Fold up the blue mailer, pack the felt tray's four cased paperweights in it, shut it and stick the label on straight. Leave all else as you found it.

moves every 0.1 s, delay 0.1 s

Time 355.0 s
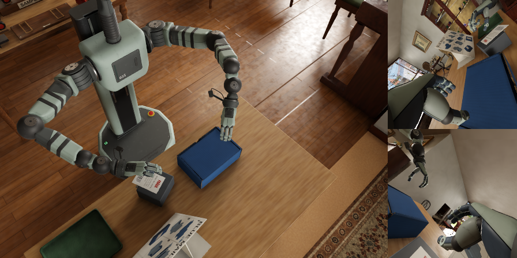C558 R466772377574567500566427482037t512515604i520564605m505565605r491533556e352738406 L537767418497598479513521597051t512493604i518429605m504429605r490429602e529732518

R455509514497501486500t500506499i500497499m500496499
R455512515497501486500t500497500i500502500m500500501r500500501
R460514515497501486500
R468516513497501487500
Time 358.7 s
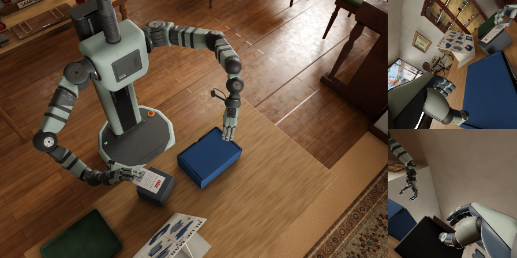C558 R448791381597522492521403489024t513521605i520559606m505557606r491534556e356766408 L538768418498598479513521597051t512493604i518429605m504429605r490429602e529732517

Rt500505500i500493500m500494500
Rt500505499i500493499m500494499
Rt500505499i500493499m500494499
Rt500505500i500494500m500494500
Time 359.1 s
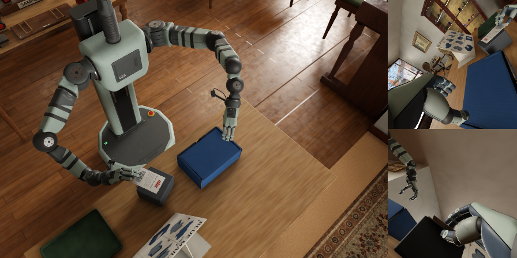C558 R448791381597522492521403489010t513527604i520550605m505550605r491534556e356766408 L538768418498598479513521597051t512493604i518429605m504429605r490429602e529732517

Ri500495500
Rt500503500i500495500m500501500
Rt500505500i500497500m500501500
Rt499505500i500499499m500501499
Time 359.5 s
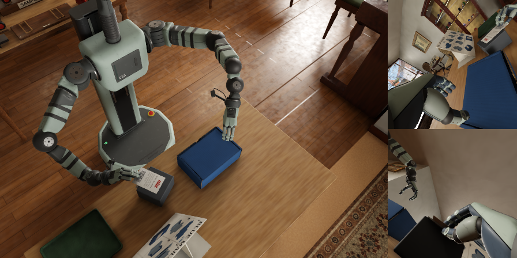C558 R448791381597522492521403489002t513532605i520545606m505547606r491534556e356766408 L538768418498598479513521597051t512493604i518429605m504429605r490429602e529732517

Rt499505500
Rt500504498i499494498m500497499
Rt501509495i498491497m500494497r500500498
Rt502515493i496488496m499491497
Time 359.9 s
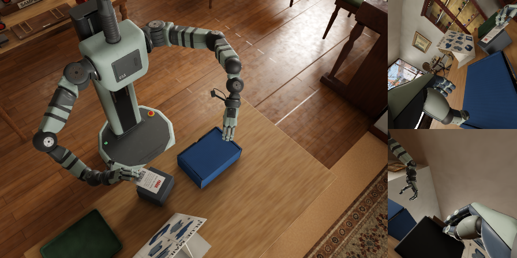C558 R448791381597522492521403489000t513535605i521545606m505547605r491534555e356766408 L538768418498598479513521597051t512493604i518429605m504429605r490429602e529732517

Rm499493497r500500497
Ri497490496
Rr500500498
Rr500500498
Rr500500498
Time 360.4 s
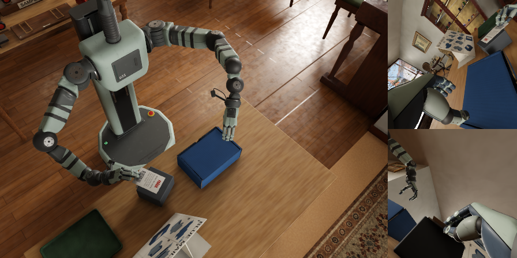C558 R448791381597522492521403489000t513535604i521543606m504545604r491534551e356766408 L538768418498598479513521597051t512493604i518429605m504429605r490429602e529732517

Rr500500498
R500499501e497502501
R500497501r500501498
R500495501
R500492501e495498502
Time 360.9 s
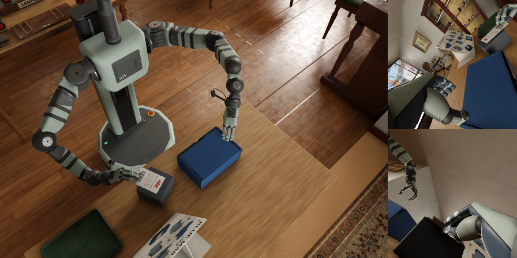C558 R448790381597522492521403489000t513535604i521543606m504545604r491534549e355766408 L538768418498598479513521597051t512493604i518429605m504429605r490429602e529732517

R499492501
R499491502r500501499
R500489502
R500488501
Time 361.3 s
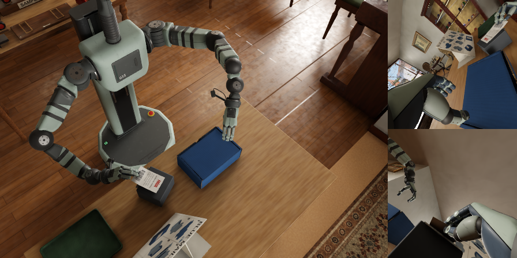C558 R448787381597522492521403489000t512535604i520542605m504545604r491535548e352765409 L538768418498598479513521597051t512493604i518429605m504429605r490429602e529732517

R500488501
R500487501
R500487501
R500489501
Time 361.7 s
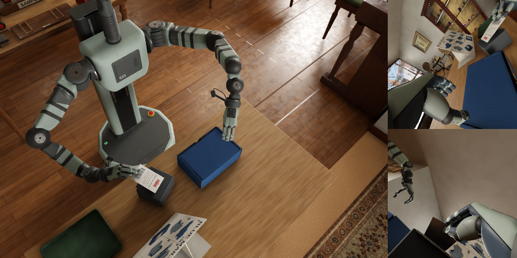C558 R448782381597522492521403489000t512535604i520542605m504545604r491536547e350762409 L538768418498598479513521597051t512493604i518429605m504429605r490429602e529732517

R500492501
hold
hold
hold
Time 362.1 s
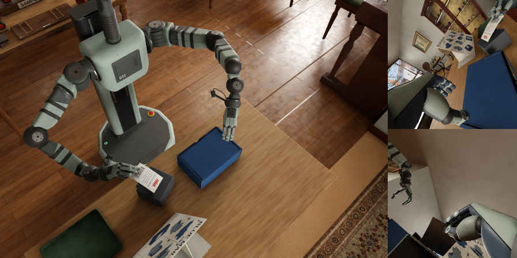C558 R448780381597522492521403489000t512535604i520542605m504545604r491536547e349760409 L538768418498598479513521597051t512493604i518429605m504429605r490429602e529732517

R502489503500501500500
R505479505500503500500
R508479506500504499500
R510484507500504499500
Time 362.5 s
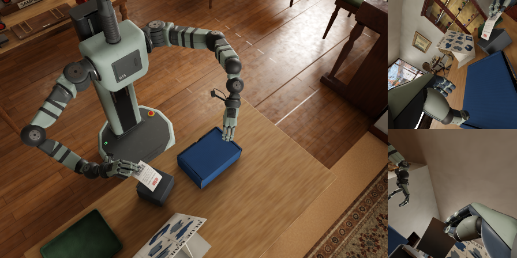C558 R449774381597522489521403488000t512535604i520542605m504545604r491536547e347758410 L538768418498598479513521597051t512493604i518429605m504429605r490429602e529732517

R514487508501504499500
R517489509501505499500
R520491511500505498500
R521493512500505498500
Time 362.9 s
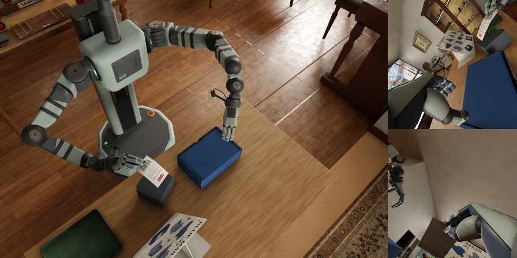C558 R456769384596520483518403486000t512535604i520542605m504545604r491536547e348757409 L538768418498598479513521597051t512493604i518429605m504429605r490429602e529732517

R513497509
R504499504
hold
R499499501500500500500
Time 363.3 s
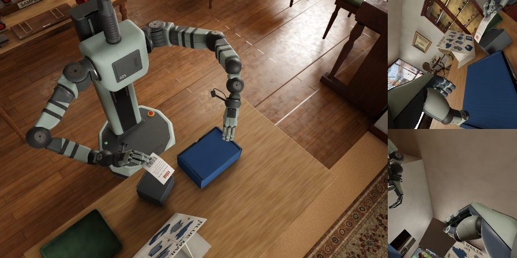C558 R461768387596519479516402485000t512535604i520542605m504545604r491536547e353758407 L538768418498598479513521597051t512493604i518429605m504429605r490429602e529732517

R502499502
R510499506501502500500
R519500511501504499500t502514494i497490496r500501499e517510496
R524500513501504499500
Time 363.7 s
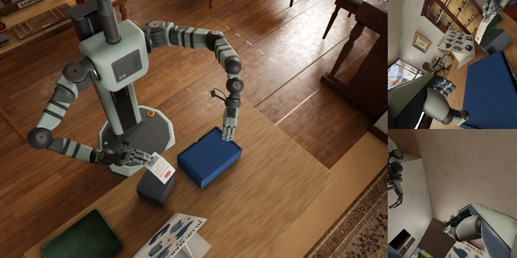C558 R464768388596519478516403484000t512535604i520542605m504545604r491536547e354758407 L538768418498598479513521597051t512493604i518429605m504429605r490429602e529732517

R525500513501504499500
R525501513502504500500
R524502513502505500500
R525501514501505499500
